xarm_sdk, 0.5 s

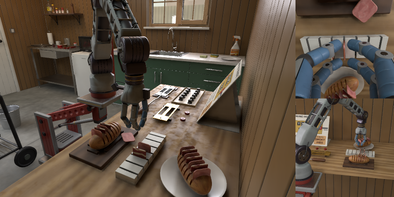R 743 -376 129, 0 0 -100, 0 100 0, 8, tips 18 -12 147, 18 12 147, -18 12 147, -18 -12 147. Camera 1030 -850 446, -42 83 -37, 89 45 1
arm.set_servo_cartesian([743.1, -375.6, 129.3, 180.0, -0.2, 180.0])
arm.set_gripper_position(55)
arm.move_thumb(18.4, -12.0, 146.9)
arm.move_index(18.4, 12.2, 146.7)
arm.move_middle(-18.4, 12.0, 146.6)
arm.move_ring(-18.4, -12.2, 146.5)

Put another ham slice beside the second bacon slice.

arm.set_servo_cartesian([777.3, -377.4, 89.8, 180.0, 0.0, 180.0])
arm.set_gripper_position(56)
arm.move_index(18.4, 12.3, 146.6)
arm.move_middle(-18.4, 12.3, 146.6)
arm.move_ring(-18.4, -13.0, 146.5)
